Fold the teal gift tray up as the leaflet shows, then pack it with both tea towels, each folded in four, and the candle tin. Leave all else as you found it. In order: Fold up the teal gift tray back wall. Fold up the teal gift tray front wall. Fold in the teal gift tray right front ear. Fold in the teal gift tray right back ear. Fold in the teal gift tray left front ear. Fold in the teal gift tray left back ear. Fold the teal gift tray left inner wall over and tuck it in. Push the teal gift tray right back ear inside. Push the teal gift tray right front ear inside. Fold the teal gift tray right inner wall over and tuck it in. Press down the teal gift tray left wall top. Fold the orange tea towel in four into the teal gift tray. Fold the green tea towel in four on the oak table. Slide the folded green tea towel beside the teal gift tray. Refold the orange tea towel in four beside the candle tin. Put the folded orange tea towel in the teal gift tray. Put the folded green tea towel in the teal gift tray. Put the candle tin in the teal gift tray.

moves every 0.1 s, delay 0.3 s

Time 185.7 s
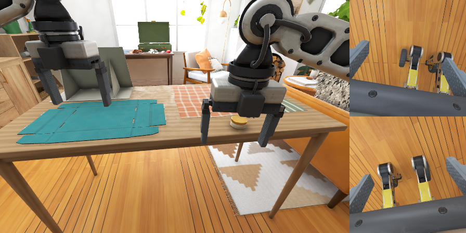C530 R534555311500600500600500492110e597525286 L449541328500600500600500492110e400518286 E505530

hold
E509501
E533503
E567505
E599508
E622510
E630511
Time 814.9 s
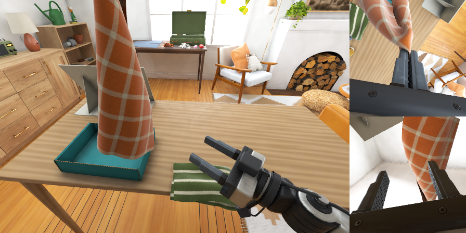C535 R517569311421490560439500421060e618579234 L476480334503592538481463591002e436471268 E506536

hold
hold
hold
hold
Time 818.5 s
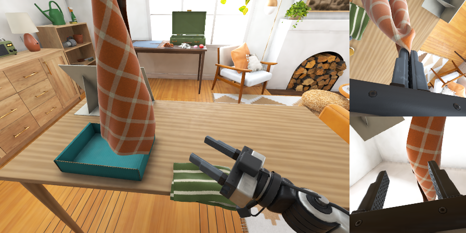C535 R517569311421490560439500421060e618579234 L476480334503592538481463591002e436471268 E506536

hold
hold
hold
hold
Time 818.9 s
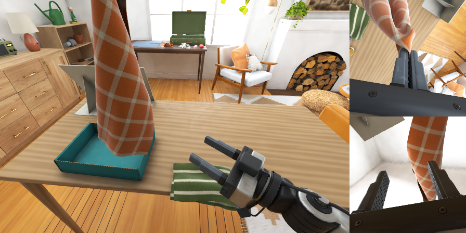C535 R517569311421490560439500421060e618579234 L476480334503592538481463591002e436471268 E506536

hold
hold
hold
hold
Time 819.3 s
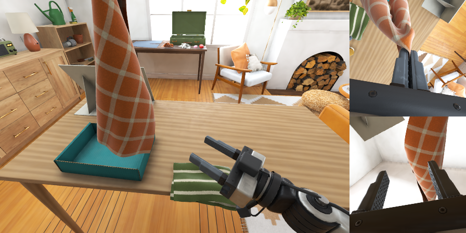C535 R517569311421490560439500421060e618579234 L476480334503592538481463591002e436471268 E506536

hold
hold
hold
hold
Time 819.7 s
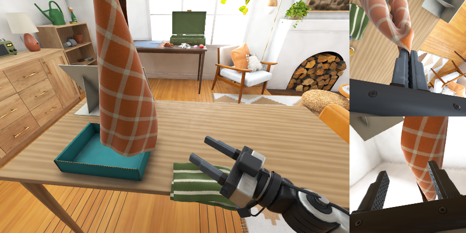C535 R517569311421490560439500421060e618579234 L476480334503592538481463591002e436471268 E506536

R500500501 L500501499500502500500
R500500503500498500500 L500501498500505500500
R500501505500496500500 L500500498500507500500
R500501506500495500500 L500500498500509500500
R500501506500495500500 L501501497499510500500
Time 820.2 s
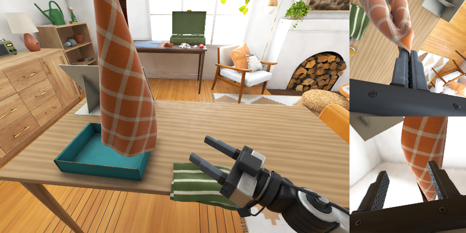C535 R517569311421490560440500420060e618579234 L476481334504593538483463591002e435471268 E506536

R501501506500495500500 L500501496499510500500
R500500507500495500500 L500501496500511500500
R500500507500495500500 L501501496500512500500
R500501506500495500500 L501501497500513499500
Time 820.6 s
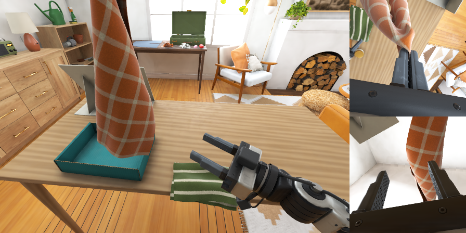C535 R517570313416490554446500416060e618578237 L476481332509593536495464593002e433472269 E506536

R501501506500495500500 L501501496500514499500
R500500506500495500500 L500501496500514500500
R500501506500495500500 L500501496500515500500
R500501506500495500500 L501501495500515500500e494503501
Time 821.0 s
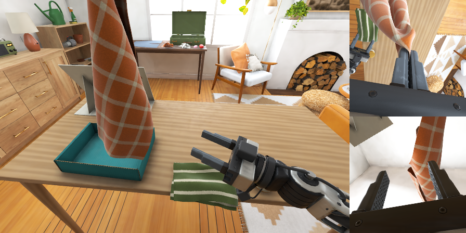C535 R517570316412490547452500412060e617578240 L476481331516593535513463592002e429473269 E506536

R500501506500495500500 L501502495500515500500e495502500
R500501505500495500500 L501501495500516500500
R501501506500495500500 L500501496500516500500
R501500507500495500500 L500502496500516500500
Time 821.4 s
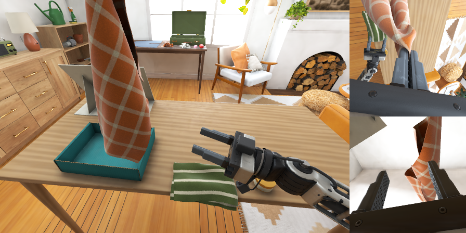C535 R517570319409490541459500409060e616578243 L476482329523592530533463587002e425475270 E506536

R501500506500495500500 L501502495500516500500
R501501506500495500500 L501501495500516500500
R500501506500495500500 L500501495499515500500
R500501506500495500500 L500501496499515501500
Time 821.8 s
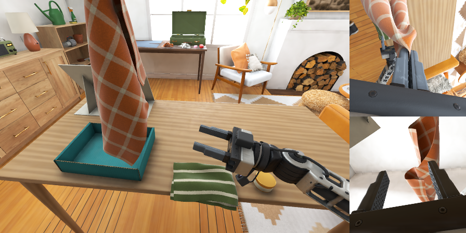C535 R517570321406490533467500406060e615578247 L477482327530592524553463577002e423477272 E506536

R501501506500495500500 L501501496500515501500
R501501506500495500500 L502502496500515500500
R500501506500495500500 L501502496500514500500
R500501506500495500500e496496512 L500501496500513500500e500501502
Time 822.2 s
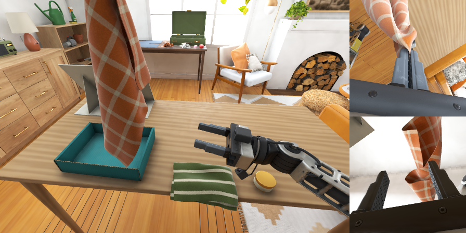C535 R518571324404490526474500403060e613578251 L477483325534593516569464563002e423479274 E506536

R500500506500495500500 L500501496500512500500e500500501
R501500506500495500500 L500501496500512500500e501501502
R501501506500495500500 L500501497500511500500e502503504
R501501506500495500500 L501501497500510500500
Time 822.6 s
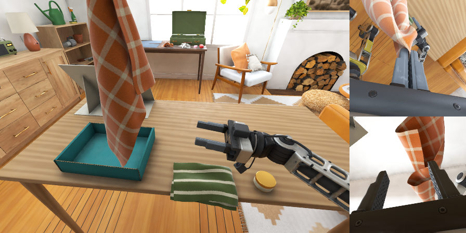C535 R518571327402490518481500402060e611578255 L477483323537593509580464547002e423480276 E506536

R501501506500495500500 L501501497500509500500
R500500505500496500500 L500500497500508500500
R500501503500497499500 L500500498500506500500
L500500499500503500500
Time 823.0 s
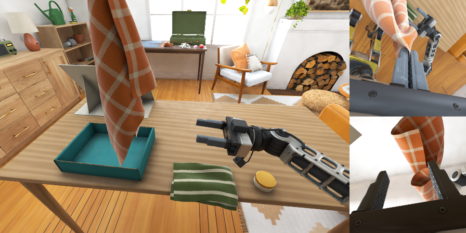C535 R518571329401490511489500401060e608577260 L477484322538593503587464534002e423481278 E506536

R500500501 L500500500500501500500
L500500500
hold
hold
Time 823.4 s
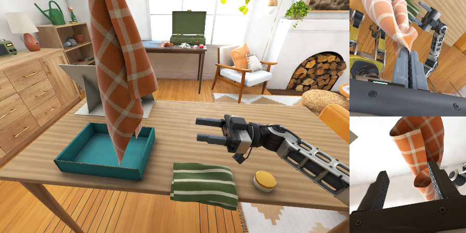C535 R518571330401490507493500400060e606576263 L477484321538593500589464527002e424481279 E506536

hold
hold
hold
hold
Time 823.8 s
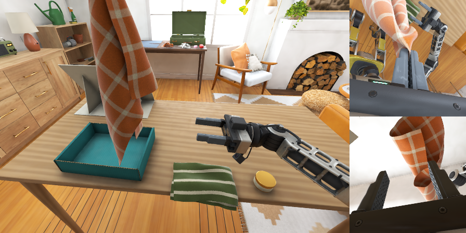C535 R518571331401490507493500400060e606576263 L477484321538593500589464527002e424481279 E506536

hold
hold
hold
hold
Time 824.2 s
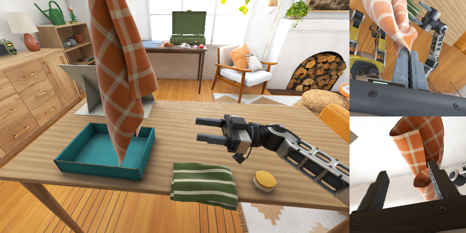C535 R518571331401491507493500400060e606576263 L477484321538593500589464527002e424481279 E506536

hold
hold
hold
hold
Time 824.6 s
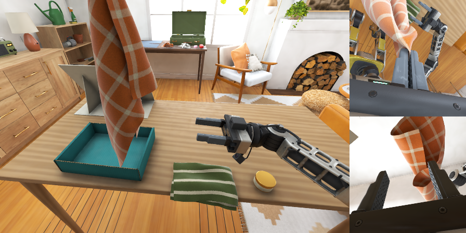C535 R518571331401491507493500400060e606576263 L477484321538593500589464527002e424481279 E506536

hold
hold
hold
hold
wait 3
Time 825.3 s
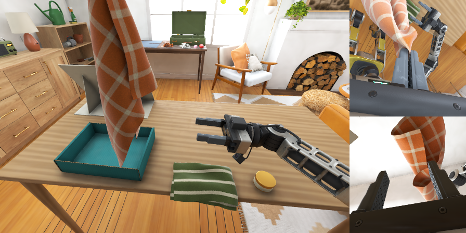C535 R518571331401491507493500400060e606576263 L477484321538593500589464527002e424481279 E506536

hold
hold
hold
hold
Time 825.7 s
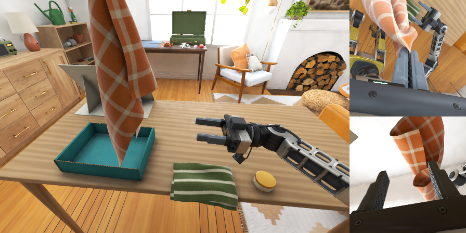C535 R518571331401491507493500400060e606576263 L477484321538593500589464527002e424481279 E506536

hold
hold
hold
hold
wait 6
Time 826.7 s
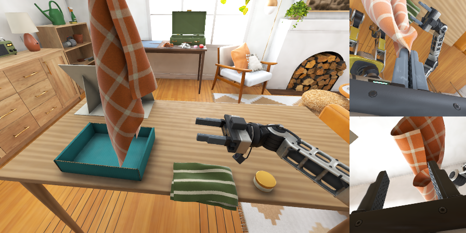C535 R518571331401491507493500400060e606576263 L477484321538593500589464527002e424481279 E506536

hold
hold
hold
hold
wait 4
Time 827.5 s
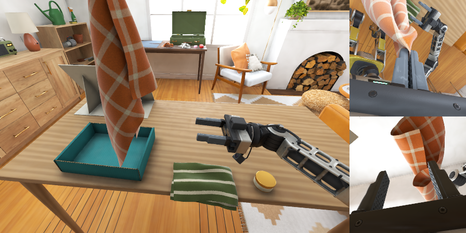C535 R518571331401491507493500400060e606576263 L477484321538593500589464527002e424481279 E506536

hold
R496500498500503500500
R491501496500506499497
R485501494499510499507
R481500493499513498500
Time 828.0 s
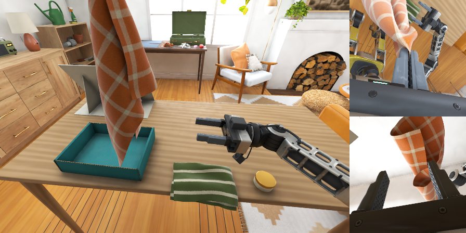C535 R518571331401491507493500400060e606576263 L477484321538593500589464527002e424481279 E506536

R480501492499514498500
R480501492499514498496
R480501492499514498500
R480500492500514498500
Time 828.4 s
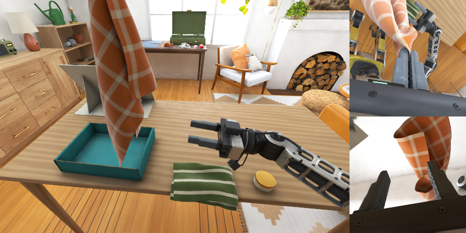C535 R512572328403493521479499402057e608578259 L477484321538593500589464527002e424481279 E506536

R481500492499514498500
R482500492499514498496
R482500493499513498500
R482501494499512499500
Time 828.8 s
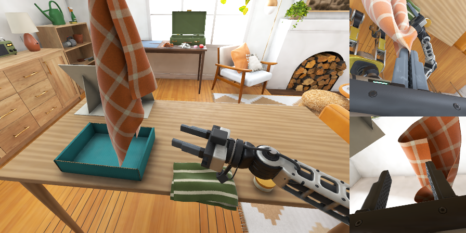C535 R503572325409496541459499409053e610576258 L477484321538593500589464527002e424481279 E506536

R482501496499511498500
R481501499500509498500
R480500504500506499500
R479500507
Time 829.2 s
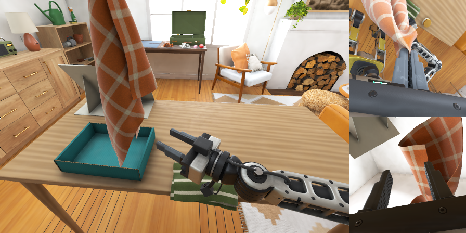C535 R495572321419498558442499419049e608569267 L477484321538593500589464527002e424481279 E506536

R480499510
R480499511
R480500513
R481501513
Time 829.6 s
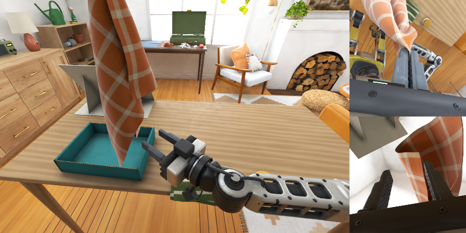C535 R486572323424500565435500424049e599570275 L477484321538593500589464527002e424481279 E506536

R486500512
R490499509
R495500505
hold
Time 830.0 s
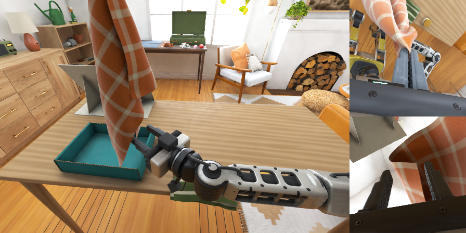C535 R478572328424500565435500424049e591570280 L477484321538593500589464527002e424481279 E506536

R500500500
hold
hold
hold
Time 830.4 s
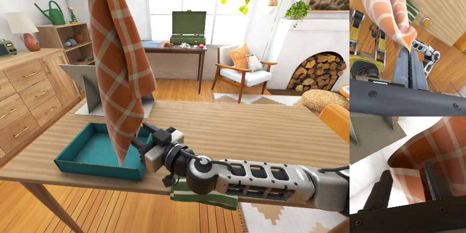C535 R475572331424500565435500424049e588570282 L477484321538593500589464527002e424481279 E506536

hold
R499500499500500500489
R498500499500500500479
R498501498
R498501498500500500490
R498500498
R497500498500500500491
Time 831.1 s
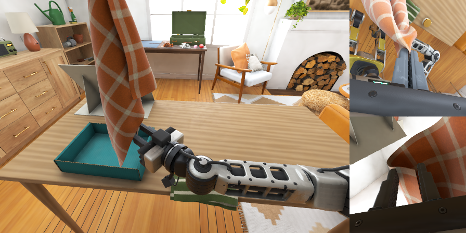C535 R475572330424500565435500424028e587570282 L477484321538593500589464527002e424481279 E506536

hold
R498500499500500500495
R498500499
R498500499
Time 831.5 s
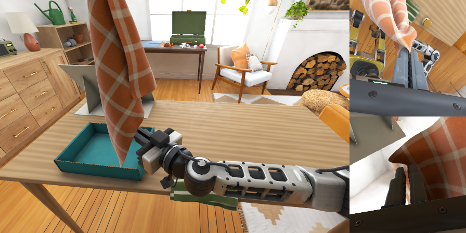C535 R474572329424500565435500424008e587570282 L477484321538593500589464527002e424481279 E506536

hold
hold
hold
hold
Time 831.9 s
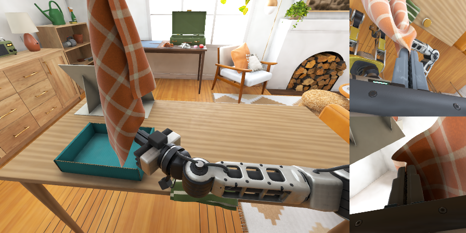C535 R473572329424500565435500424002e586571283 L477484321538593500589464527002e424481279 E506536

hold
hold
hold
hold
L500500500500501500500
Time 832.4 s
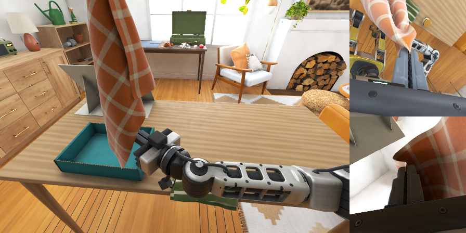C535 R473572329424500565435500424002e586571283 L477484321538593500589464527002e424481279 E506536

L500500500501504501500
R501499500500498500500 L500500499502507502500
R503499501500496500500 L499500499503511503500e506495498
R504499502500495500500 L499500500504515504500e509491493
R503499502500495500500 L500500500505517505500e512488490
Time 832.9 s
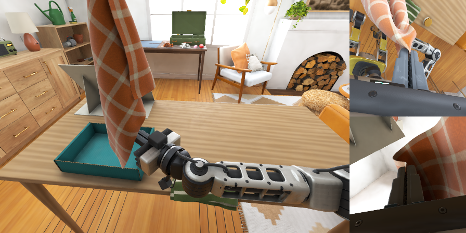C535 R473572329424500565435500424002e586571283 L477484321537593500590464524002e424481279 E506536

R503499501500495500500 L499500500505517505500e512488488
R503499501500495500500 L498499499505516505500e512488488
R503498501500494500500 L498499499505516504500e513489488
R503498501500494500500 L499500500505517504500e513490489
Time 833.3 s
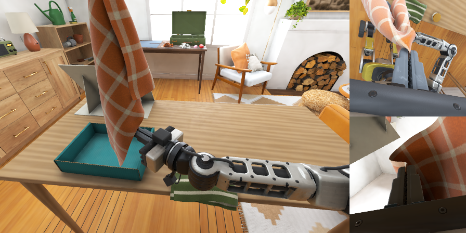C535 R474572330419500559441500419002e589569282 L477484321531595498595469501002e428478277 E506536

R503499502500495500500 L499500501505517505500e514491490
R503499502500495500500 L499500501505516505500e514492491
R503499501500495500500 L499500500505516505500e513493492
R503499501500495500500 L499500500505516504500e511495493
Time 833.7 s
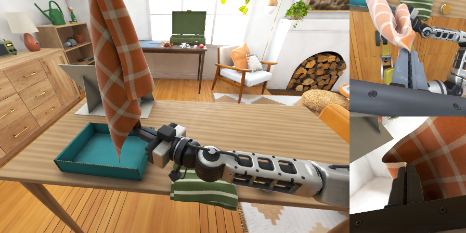C535 R475571330415500552448500415002e591568281 L476484321524597498594476475002e433473272 E506536

R504499501500495500500 L499500500505517504500e509496494
R504499501500494500500 L499500500504517505500
R503499501500494500500 L499500501504516505500e505497498
R503499502500495500500 L500500501505516505500
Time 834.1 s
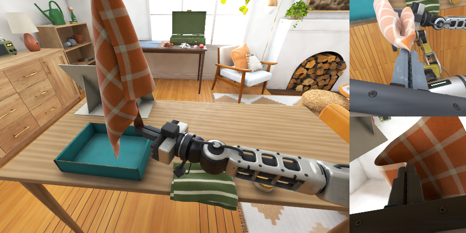C535 R477571331411500546454500411002e593568280 L476484321518598500586485452002e438470268 E506536

R503499501500495500500 L499500500505517504500
R503499501500495500500 L499500500505517504500
R503499502500495500500 L499500502504516504500
R503499502500494500500 L499499501504516505500e497503504
